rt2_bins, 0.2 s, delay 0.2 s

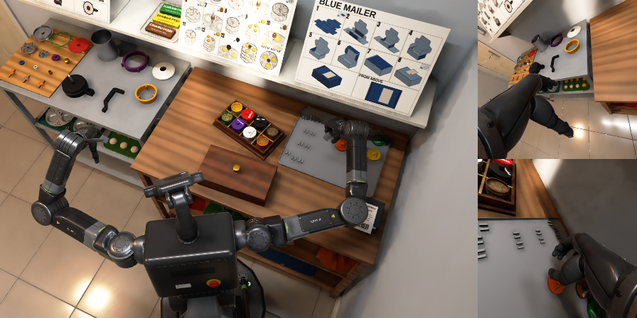R 507 -593 72, 1 1 -100, 99 16 1, 27, tips 15 25 124, 23 67 125, 6 68 126, -10 40 66, -21 39 60. L 479 327 229, 0 0 -100, -100 0 0, 96, tips 15 12 123, 21 -106 124, 4 -106 125, -13 -107 122, -28 -104 102. Base. Camera -338 -150 1471, 49 -3 -87, -11 -99 -3

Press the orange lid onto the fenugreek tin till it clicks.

0 126 119 123 128 128 128 183 128 128 128 128 128 128 128 128 128 128 128 128 128 128 128 128 128 128 128 128 128 0 128 128 128 128 128 128 128 128 128 128 128 128 128 128 128 128 128 128
